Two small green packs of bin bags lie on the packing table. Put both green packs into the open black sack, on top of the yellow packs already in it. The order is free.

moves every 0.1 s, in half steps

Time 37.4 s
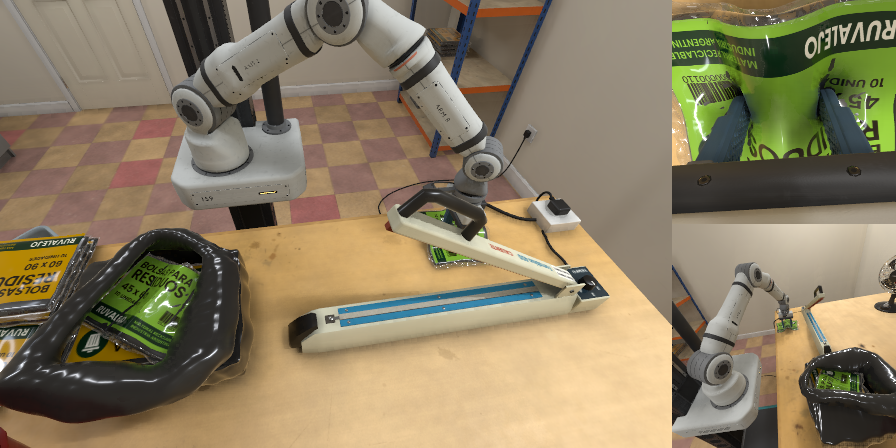C547 R570648377500600500488500599052e500533402

R498514500500500500490
R498514502500500502490
R498514502500500502490
R498512500500500502490
R498512500500500502490
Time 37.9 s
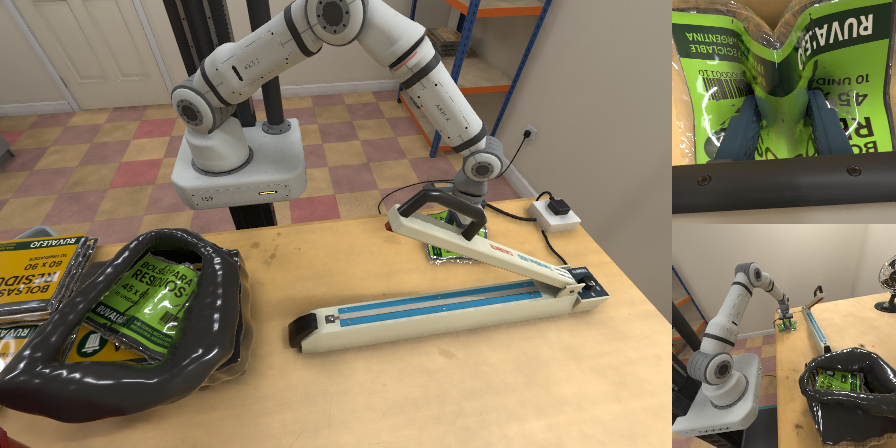C547 R570648378500600500488501599032e500533402

R498514500500500500490
R498514500500500500490
R498512500500500502490
R498514500500500502490
R498514500500500502490
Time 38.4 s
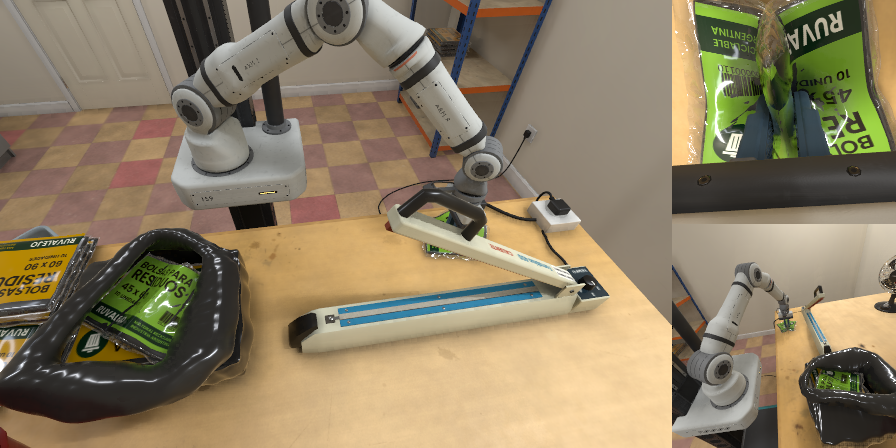C547 R570648378501600500488500599013e500533402

R498512500500500502492
hold
R498514500500500500500
hold
hold
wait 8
